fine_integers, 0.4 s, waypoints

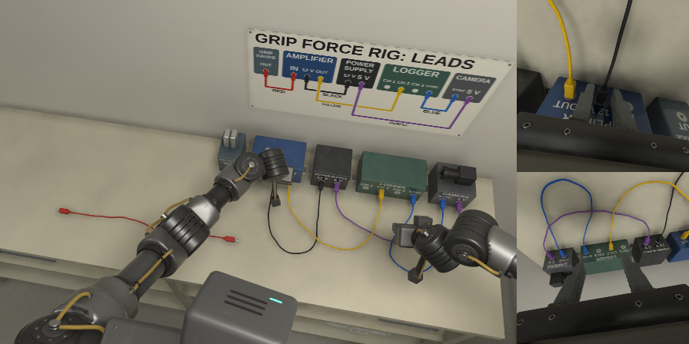R 510 -332 210, 53 6 -85, -11 99 0, 55. L 671 26 48, 31 0 -95, 0 100 0, 27. Base. Camera 58 -42 1235, 47 9 -88, 18 -98 -1
50988,-33155,21005,-1369,25805,389,5490,67128,2575,4811,-3,28272,46,2693,0,0,0

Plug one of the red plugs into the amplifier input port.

51037,-33157,20971,-1370,25811,391,5490,67000,2553,6995,-6,28288,52,2694,6,0,0
